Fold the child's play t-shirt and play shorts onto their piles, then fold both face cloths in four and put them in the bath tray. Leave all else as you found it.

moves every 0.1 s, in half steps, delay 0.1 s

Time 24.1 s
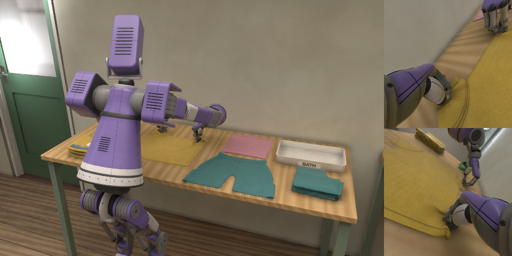C523 R506716704500600500411500546000t513562616i521552626m504550626r488547622e519648627 L449716740500600500421500439000t516454621i521441625m503445624r488448622e376664675

Li498527487
Rt507519486i497477487
R500502500
Lt505469480r500501500
Rt507519487
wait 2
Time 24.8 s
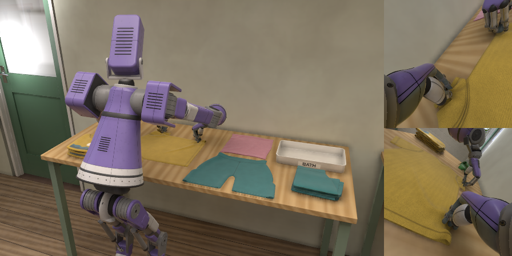C523 R506716704500600500411500546000t513564616i521546624m503549625r488547622e519648627 L449716741500600500421500439000t517454621i522442625m503446624r488449622e376664675

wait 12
R499496498 L497496497
R499490496 L498490494
R499486496 L498482494
R497482497 L498476494
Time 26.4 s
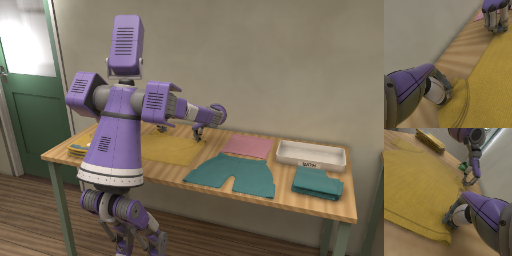C523 R506715703500600500411500546000t513564616i521546624m503549625r488547622e520648626 L448715740500600500421500439000t517454621i522442625m503446624r488449622e375664675

R496480495 L496476493
R498482494 L496478493
R498484494t504498501i499492496m501495497r500502500 L498480494
R497486497m501496497r500504500 L499482496
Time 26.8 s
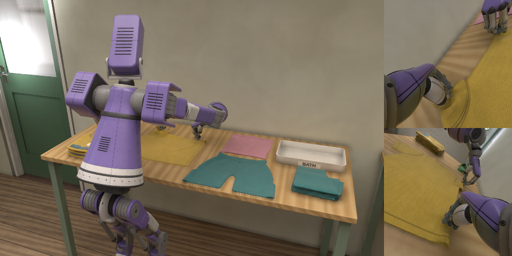C523 R505711702500600500411500546000t513564616i521547624m503549625r488547622e522646623 L448710738500600500421500439000t517454621i522442626m503446624r488449622e373664675

Rt504500500i498491496m501495497
Rt505510494i496486493m502492495
Rt505513492i496484492m502491495
R499500498t505512492
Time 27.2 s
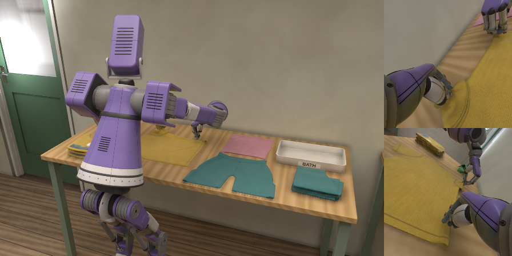C523 R505710702500600500411500546000t514563616i522547624m504549625r488551622e523646623 L448708738500600500421500439000t517454621i522442626m503446624r488449622e372664675

Rt505513491i497482491m501490495
Ri497482490m500490494
Rt504514490i497481489
Rt504513491i497482490
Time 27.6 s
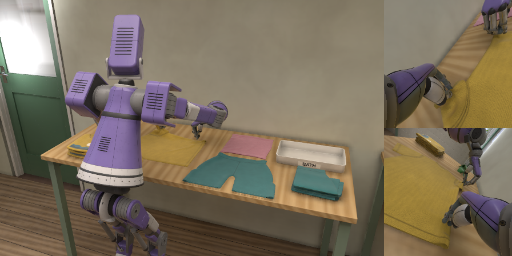C523 R505709702500600500411500546000t513564615i521546624m503548624r488551622e524646622 L448708738500600500421500439000t517454621i522442626m503446624r488449622e372664675

Rt507511492i498486492m503493496
Rt507514491i498485492m503492496
Rt507516488i498483490m502491495
Ri496482490
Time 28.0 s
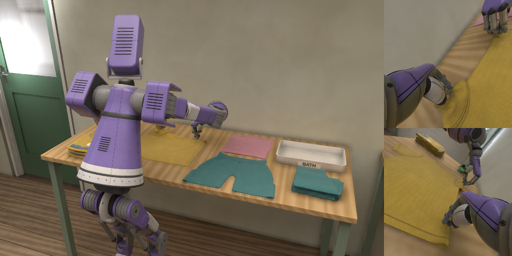C523 R505710702500600500411500546000t516565614i522545623m506548624r488551622e524646622 L448708738500600500421500439000t517454621i522442626m503446624r488449622e372664675

R501500502t502509494i497486492m499493496r500502500
R500500503t501495503i498495498m499499499
R498502504501506502500t500474509i499508501m499509501r500507500
R498504504504516505500t502470509i500519502m499517502r500508499e511500488
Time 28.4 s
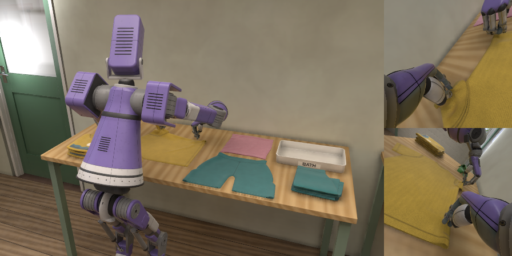C523 R505710702500600500411500546000t514564615i521546623m504547623r488553622e523646623 L448708738500600500421500439000t517454621i522442626m503446624r488449622e372664675

R500508503502516506500t502465510i500522502m500522503r500512500
R501512502t500459511i501525504m499524504r500514500
R500520500t499452512i501532506m499523503r500516501
R500522500t502461508i501526504m501515501r500512500 L500500500
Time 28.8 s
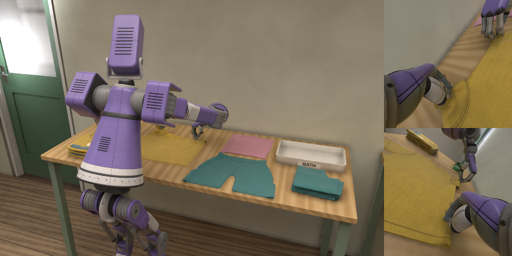C523 R505712703497600502416497553010t513540621i522562624m503569625r488567622e524646621 L448708738500600500421500439000t517454621i522442626m503446624r488449622e372664675

R500516500t502484501i499511500r500510500
hold
hold
Rt500499500
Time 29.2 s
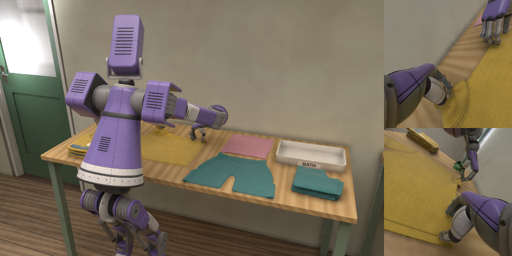C523 R504714703497600502415497553049t515515624i521579625m504579625r488579622e523648622 L448708738500600500421500439000t517454621i522442626m503446624r488449622e372664675

hold
R500506500
R500514500
R500512500
hold
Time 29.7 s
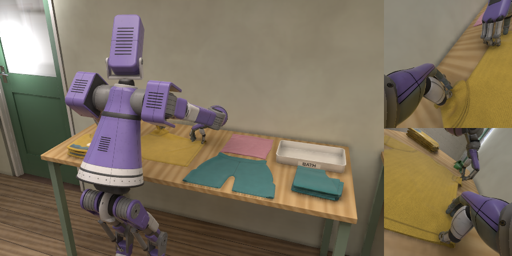C523 R504716703497600502416497554050t515514624i521579625m504579625r488580622e522649622 L448708738500600500421500439000t517454621i522442626m503446624r488449622e372664675

hold
R498504501r500497500
R496506501t500509500i500495500m500498500r500494500 L500500500
R496506501t501517498i500491499m500495499
R497506503t501524496i500488498m500493499r500496500
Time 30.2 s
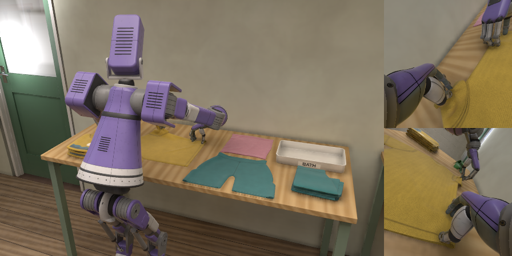C523 R504716703498600501416497554046t515516624i521576625m504578625r488576622e522649622 L448708738500600500421500439000t517454621i522442626m503446624r488449622e372664675

R495506504t502521496i500489498m500493499r500496500
R495502504t501514497i500491499m500492499r500494500
R496502501t501508498i500492499m500493499r500493500
R496502501t500506498i500493499m500493499r500493500
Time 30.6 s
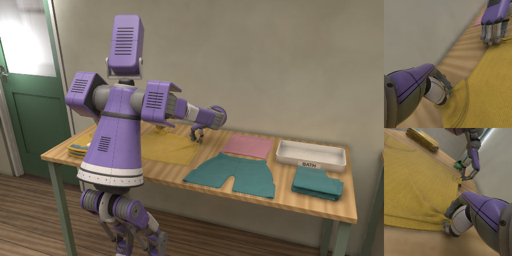C523 R503717703497600502416497553012t517540620i521564623m504569624r488570622e521649623 L448708738500600500421500439000t517454621i522442626m503446624r488449622e372664675

Rt500505499i500494499m500494500r500494500
R498500501t500505499i499495499m500495500r500495500
R497500503t500506499i499494499m500496500
Rt501507498i500493498m500496499r500497500
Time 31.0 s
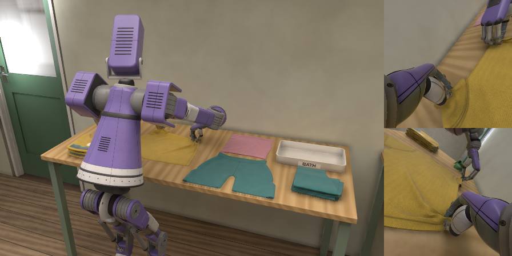C523 R502717704497600502415497553004t516542620i521560623m504563624r488563622e521649623 L448708738500600500421500439000t517454621i522442626m503446624r488449622e372664675

R500502503t501508497i500493498m500496499r500497500
R497502503i500492498m500496499r500497500
Rr500497500
hold
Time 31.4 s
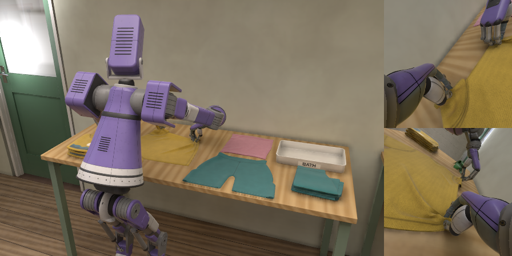C523 R502716704497600502416497553003t516542621i521559624m504561624r488559622e521649624 L448708738500600500421500439000t517454621i522442626m503446624r488449622e372664675

R500502500t500507498i500493498m500497500
Rt500505499i500495499r500499500
Rt500506499i500494499r500499500
Rt501511496i499491497m500495498r500498500
Rt501512496i499490497
Rt501512495m501494498r500498500
hold
Rt501513495
Ri500490496
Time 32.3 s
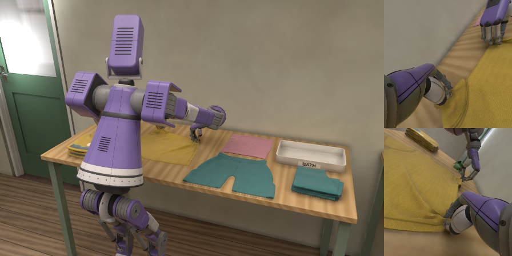C523 R502716704497600502416497553002t516542622i521558625m504559625r488555622e521649624 L448708738500600500421500439000t517454621i522442626m503446624r488449622e372664675

Rm500494498r500499500
Ri499489496
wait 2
Rt501514495
Rm500494498
R502500499 L499496498500498500500
R502494499t501514494i500488496r500499500 L497488497500494500500
R503488500m500493497 L495480494500490500500
R502482499 L495474491500488500500
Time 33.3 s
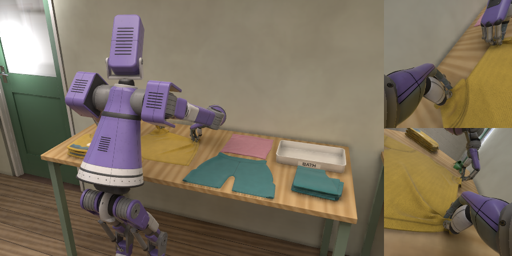C523 R502716704497600502415497553001t516542622i521558625m504559625r488554622e521649623 L447707737500600500422500437000t517454621i522442626m503446624r488449622e371664675

R500480497499498498500t501515494 L494474490500488500500
R502480496r500499500 L492472488500486500500
R500480497i499487495 L491474487500486500500
R502478496500498500500m501493497 L491478484498486501500
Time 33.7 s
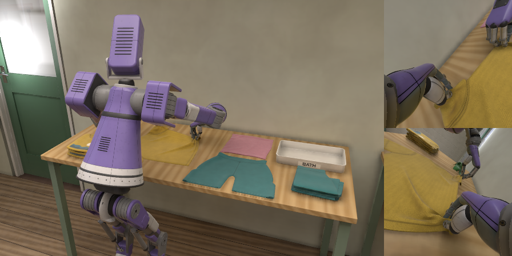C523 R502712704498600501415498553001t516542622i521558625m503558625r488553622e523647622 L446701735500600500429500430000t516454621i522442625m503446624r488449622e369664675

R500478494 L490482479498484501500
R500480494499498498500 L490484479500482500500
R499480493499496498500 L489486481500480500500
R498482489499496498500 L489488478500480500500e489504496
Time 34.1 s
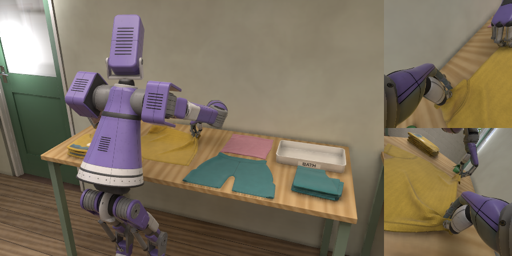C523 R502707703499600501414498552001t516542623i521558625m504558625r488552622e525645621 L444697731500600500438500422000t516454621i522442625m503446624r488449622e367665673

R497484484499496498500 L490490477500482500500
R496482480499494498500 L489492475498482501500
R495482478499492498500e517486483 L489492475498480501500
R492488475500492500500e517488483 L488494474500478500500
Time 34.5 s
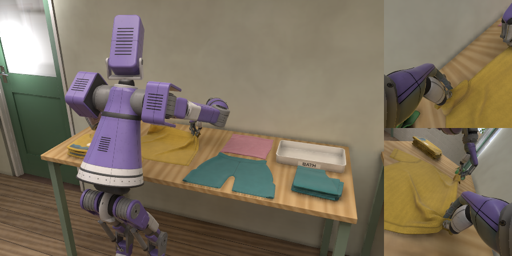C523 R502703699500600500412500548001t516542623i521558625m504558625r488552622e528643618 L441694726500600500450500413000t516454621i523442625m503446624r488449622e364667672

R491494471500494500500 L486498472500478500500
R491498471500494500500 L488500471498480501500
R492506472500492500500 L488506471498480501500
R493510474500492500500 L486510472500480500500
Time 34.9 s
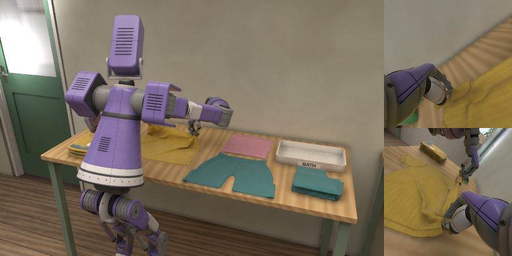C523 R500701693501600501410500544001t517542623i521558625m504558625r488552622e531642614 L439693720501600500465500406000t516454621i523442625m503446624r488449622e364670669

R492514475497494500500 L486514472500480500500
R492514478497496500500 L488516474500480503500
R492516478500496500500 L488516474500480503500
R493516480500496500500 L486520472498480501500
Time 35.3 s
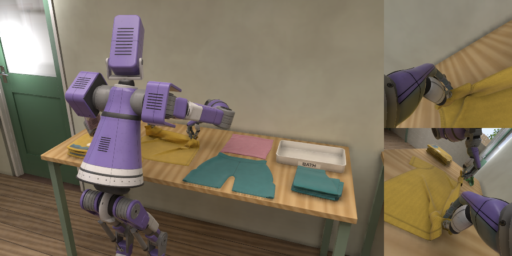C523 R498703688501600500408501539001t517542623i521558625m504558625r488552622e533643611 L436696714500600500480500402000t516453621i523442625m503446624r488449622e364673665

R494514484500496500500 L488520474500482500500
R495516485500496500500 L488522474500484500500i497526488
R495516485 L489524475500484500500
R495516488500498500500 L490530477498484501500t505469481
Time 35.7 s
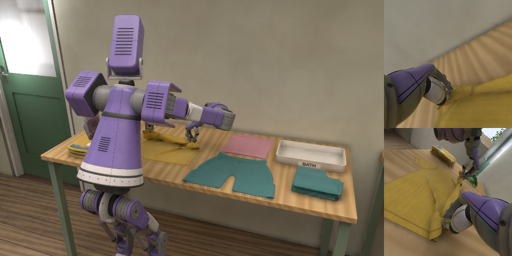C523 R497707684501600500407501537001t517542623i521558625m504558625r488552622e533644608 L433700707500600500493500400000t516454621i522442625m503446624r488449622e363677660

R497516490 L490532477498486501500t506468480i498526487m502511495
R497516490498498501500 L490532479501488502500i498527487
R498514491 L491530481501490502500r500501500
R498512494 L493528482500490500500m500512494
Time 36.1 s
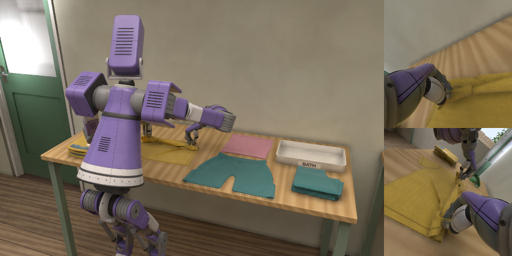C523 R496710682500600500406500535001t517542623i521558625m504558625r488552622e533646607 L431707702500600500504500400000t516453621i522442626m505445625r488449622e363680655

R499510496 L494520487500492500500
L498512494500496500500t505467480
Le497496503
R500500500 L498500501
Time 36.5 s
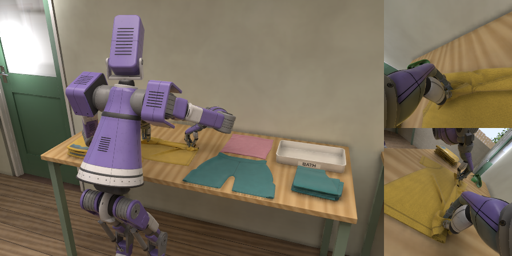C523 R495712681500600500406500535001t517542623i521558625m504558625r488552622e533647606 L430712700500600500510500400000t515453621i522442626m503446625r488450622e363682652

Li497528486m502512494
Lt506468479
hold
Lm500513493
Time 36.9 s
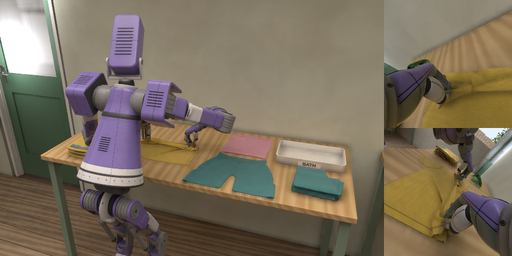C523 R495712681500600500406500535001t517542623i521558625m504558625r488552622e533647606 L430712700500600500510500400000t516453622i523442626m505445625r488450622e362681652

hold
R500498500503500497500 L501496502
R501494502507500496500 L501492504500502500500r500501500
R503490503512500495500 L502488509500504500500t505467479
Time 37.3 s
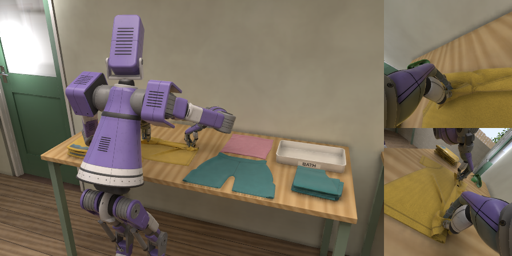C523 R495712681501600501406501535001t517542623i521558625m504558625r488552622e533647606 L430711700500600500510500400000t516453621i523442626m503446625r488450622e362681653

R504488505515500495500 L503484510500504500500
R505486506516502494500 L505482512500506500500
R504486507518502493500 L506482513500506500500
R505484509520502493500 L505480515500506500500
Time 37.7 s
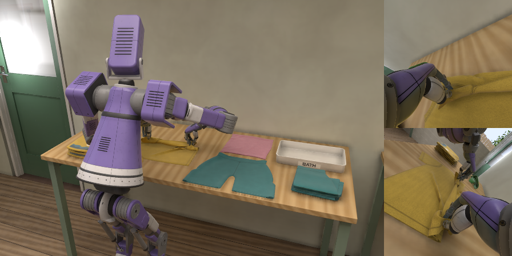C523 R496710682505599511407501536001t517542623i521558625m504558625r488552622e535646602 L431708702500600500506500400000t516453621i523442626m503446625r488451622e363680655

R505484512522502492500e511488482 L506480516500506500500
R506486510522502492500 L507480518500508500500
R506484510522502492500 L507480518500508500500
R506484510523502490500 L506482516500508500500
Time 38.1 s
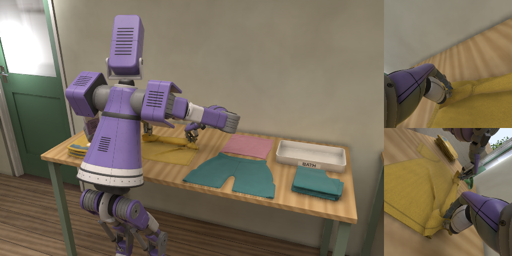C523 R497706685511596527407500537001t517542623i521558625m504558625r488552622e537644598 L432704705500600500501500400000t516453621i523442626m503446625r488451622e364679658

R508486512525502489500 L507482518500510500500
R508488512525502489500 L507484515500510500500
R508488512525502489500 L507484518500510500500
R506488513523502490500 L504486517500510500500
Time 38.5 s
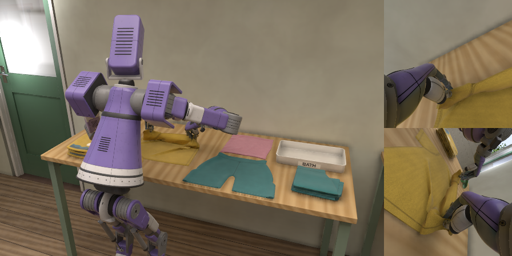C523 R499703688519588544408500539001t517542623i521558625m504558625r488552622e539643593 L434700709500600500494500400000t516453621i523442626m503446625r488451622e365676661

R506488513523500490500 L504484517500510500500
R508488512523500490500 L505486515500508500500
R508490512523502490500 L505488515500508500500
R508492512521502490500 L505490515500510500500
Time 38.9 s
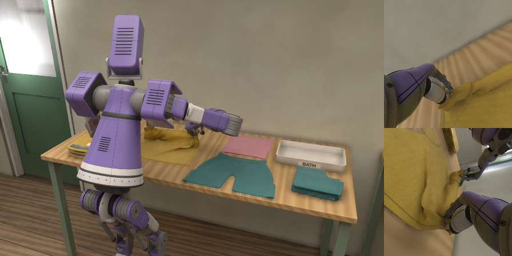C523 R501699692525577558408500539001t517542623i521558625m504558625r488552622e539644590 L435697713500600500487500401000t516453621i523442626m503446625r488451622e365674664

R508492512519502491500 L505490515500510500500
R508494512518502493500 L502492511500508500500
R508494512516500491500 L502492511500508500500
R506494510515500493500 L503494510500506500500
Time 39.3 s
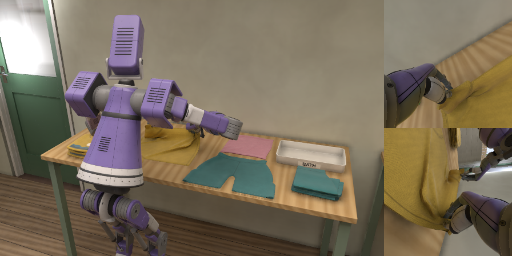C523 R502697695530566569409500541001t516542623i521558625m504558625r488552622e538647587 L436695716500600500480499402000t516453621i523442626m503447625r488451622e365673666

R505496509513502494500 L502494509500506500500
R505498506509502495500
L500498503
hold
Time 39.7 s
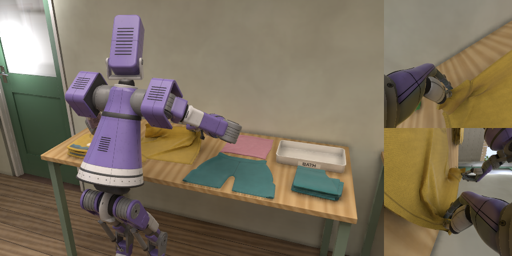C523 R503696697534558574409501541001t516542623i521558625m504558625r488552622e537650586 L437693717500600499476499403000t516452621i523442626m503447625r488451622e365671667

hold
hold
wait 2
R502506509494500502500
R504510517488500505500 Lt505468479
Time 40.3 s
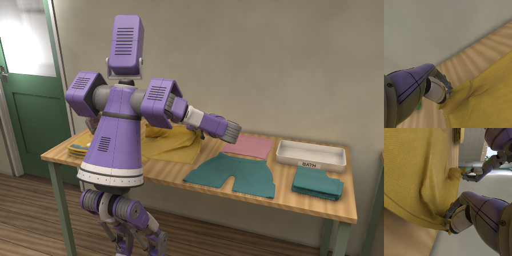C523 R503696697534558574409501541001t516542623i521558625m504558625r488552622e537650586 L437693717500600499476499403000t516452621i523442626m503447625r488451622e365671667

R507514523485500507500
R511518525481500509500
R512518526478500511500
R511518528475500511500e497472555
